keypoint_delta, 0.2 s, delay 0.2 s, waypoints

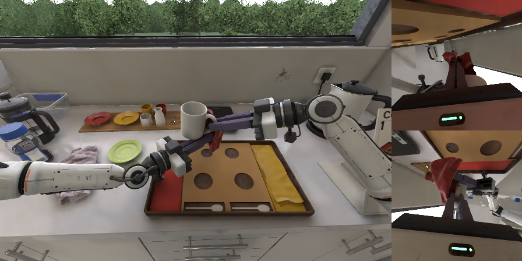R 57 281 375, -87 40 30, -33 -1 -94, 14. L 43 354 401, 79 2 61, -61 0 79, 2. Base. Head -3 39. Camera 468, 0 63 78, 100 0 0

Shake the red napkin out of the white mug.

R501501499494497489503497514 L500500501503499495497499502 B500500500 E497501
